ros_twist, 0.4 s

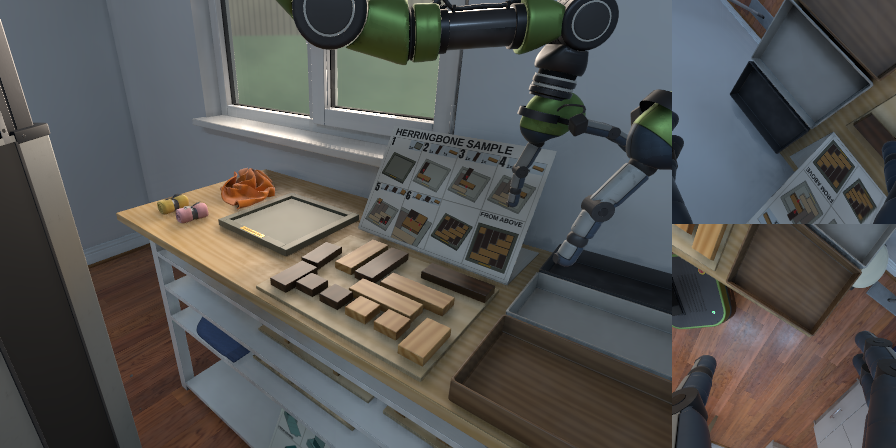R 660 -69 1077, 0 0 -100, 100 0 0, 126, tips 0 -75 146, 12 74 147, -12 74 147. L 727 222 1055, 48 0 -88, -88 0 -48, 126, tips 0 96 132, 12 -95 133, -12 -95 133. Base. Camera 384 -430 1269, -6 91 -42, 100 6 -1

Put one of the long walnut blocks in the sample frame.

right_twist: {linear: {x: 0.000, y: 0.000, z: 0.000}, angular: {x: 0.00, y: 0.00, z: 0.00}}
right_gripper: {position: 0.126}
right_thumb: {thumb_x: 0.000, thumb_y: 0.000, thumb_z: 0.000}
right_index: {index_x: 0.000, index_y: 0.000, index_z: 0.000}
right_middle: {middle_x: 0.000, middle_y: 0.000, middle_z: 0.000}
left_twist: {linear: {x: -0.081, y: 0.040, z: -0.044}, angular: {x: -0.01, y: 0.11, z: 0.19}}
left_gripper: {position: 0.126}
left_thumb: {thumb_x: 0.000, thumb_y: -0.015, thumb_z: 0.009}
left_index: {index_x: 0.000, index_y: 0.012, index_z: 0.007}
left_middle: {middle_x: 0.000, middle_y: 0.012, middle_z: 0.007}
cmd_vel: {linear: {x: 0.000, y: 0.000}, angular: {z: 0.000}}
